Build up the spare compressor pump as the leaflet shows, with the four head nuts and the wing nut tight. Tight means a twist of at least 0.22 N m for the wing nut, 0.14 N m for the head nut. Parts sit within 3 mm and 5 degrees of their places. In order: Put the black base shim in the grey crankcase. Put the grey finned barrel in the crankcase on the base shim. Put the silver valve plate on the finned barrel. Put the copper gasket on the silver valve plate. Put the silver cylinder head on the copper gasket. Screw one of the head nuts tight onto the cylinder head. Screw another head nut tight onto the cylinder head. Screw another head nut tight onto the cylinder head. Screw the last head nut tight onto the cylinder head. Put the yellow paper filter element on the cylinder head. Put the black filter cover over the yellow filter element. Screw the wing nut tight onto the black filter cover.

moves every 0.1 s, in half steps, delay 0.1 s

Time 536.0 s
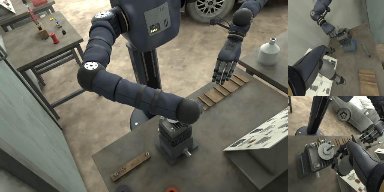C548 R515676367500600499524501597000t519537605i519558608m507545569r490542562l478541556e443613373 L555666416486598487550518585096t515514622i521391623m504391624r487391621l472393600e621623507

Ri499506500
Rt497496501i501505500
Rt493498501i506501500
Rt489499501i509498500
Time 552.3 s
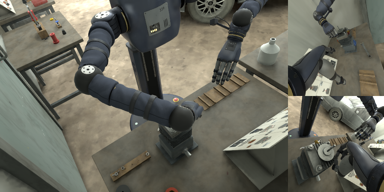C548 R515677367504600507537492593002t517535606i519559607m507545563r490543556l478542551e440615373 L555666416486598487550518585096t515514622i521391623m504391624r487391621l472393600e621623507

hold
hold
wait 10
R501510502501510502500
R501510502501520502500
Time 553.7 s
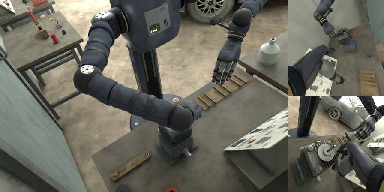C548 R515677367504600507539492592002t517535606i519559607m507545563r490543556l478542551e439615373 L555666416486598487550518585096t515514622i521391623m504391624r487391621l472393600e621623507

R501510502500522500500
R501510502500522500500
R501510502501524502500
R501510502501524502500
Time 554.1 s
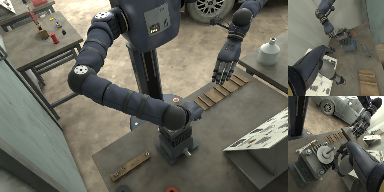C548 R515677367505600507554492584002t517535606i519559607m507545563r490543556l478542551e434615374 L555666416486598487550518585096t515514622i521391623m504391624r487391621l472393600e621623507

R501510502500524500500e478494503
R501510502500522500500
R501510502500514500500
hold
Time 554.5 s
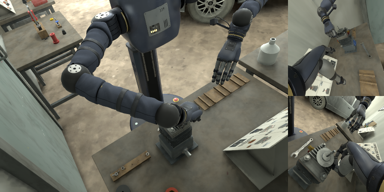C548 R515677367506600506566492574002t517535606i519559607m507545563r490543556l478542551e429614374 L555666416486598487550518585096t515514622i521391623m504391624r487391621l472393600e621624507

hold
R502510503501500502500
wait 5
Rt505523486
hold
hold
hold
R501506502t505520488i504482488
R501504502500498500500t502509496i501492496
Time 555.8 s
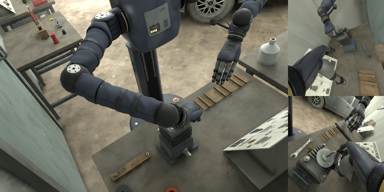C548 R515677367506600506567492574002t517535606i519559607m507545563r490543556l478542551e428614374 L555666416486598487550518585096t515514622i521391623m504391624r487391621l472393600e621623507

R502502503500484500500t500499500i501500500
R503502501500470500500t500498500i500502500
R501502502501462502500t500497500i500504500
R501502502500462500500t500497500e543502495
